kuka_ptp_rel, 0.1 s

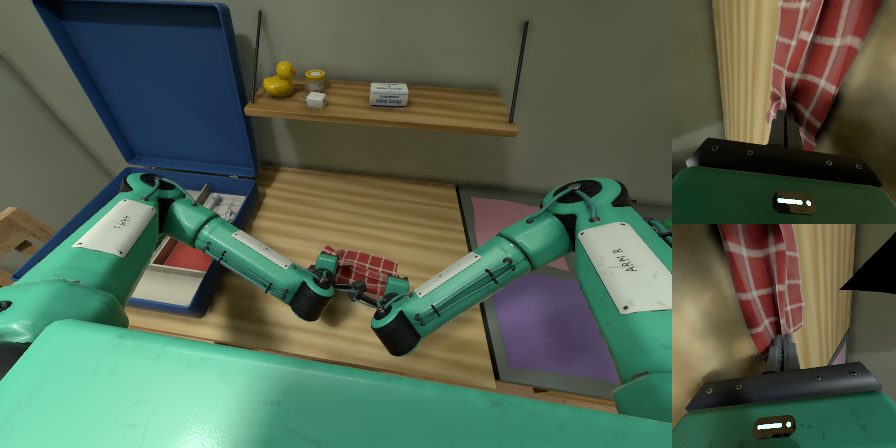R joints 79 17 -133 128 14 -99 47, 436 -94 23, 75 -8 -65, 65 -7 76, 2. L joints 69 28 -119 125 3 -87 21, 472 72 24, 75 -9 -65, -65 7 -76, 2. Torso joints 643. Base. Head 9 52. Camera 130 12 647, 61 9 -79, 15 -99 0

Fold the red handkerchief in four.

R: PTP_REL {A1 0.64, A2 1.11, A3 1.02, A4 0.11, A5 2.16, A6 2.75, A7 -1.16}
R: GRIP(0.0)
L: PTP_REL {A1 0.76, A2 0.43, A3 0.94, A4 -0.11, A5 3.61, A6 1.71, A7 -1.38}
L: GRIP(0.0)
